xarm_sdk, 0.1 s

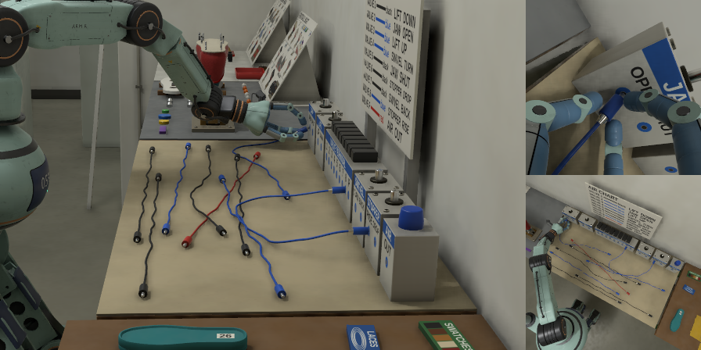R 647 473 825, 96 0 -28, 14 -86 48, 24, tips 0 -21 146, 17 10 146, -17 10 146. Base. Camera 401 -1763 1344, 7 96 -28, 100 -6 2
arm.set_servo_cartesian([647.1, 472.7, 825.1, 120.0, -56.1, 64.3])
arm.set_gripper_position(146)
arm.move_thumb(0.0, -20.5, 146.1)
arm.move_index(17.4, 9.8, 146.0)
arm.move_middle(-17.4, 10.3, 145.9)
base.move(0.0, 0.0, 0.0)

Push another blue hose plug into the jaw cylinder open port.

arm.set_servo_cartesian([647.1, 472.9, 823.3, 117.9, -56.7, 66.0])
arm.set_gripper_position(160)
arm.move_thumb(0.0, -21.9, 146.6)
arm.move_index(18.5, 10.4, 146.4)
arm.move_middle(-18.5, 10.4, 146.3)
base.move(-0.1, -0.1, 0.0)
